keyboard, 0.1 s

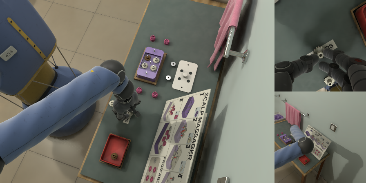R -102 1061 335, -3 100 1, -81 -2 -59, 3, tips 0 -14 176, 15 15 179, -15 8 176. Camera 1114, -5 93 37, 100 5 0

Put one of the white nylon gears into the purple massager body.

> r7 x3
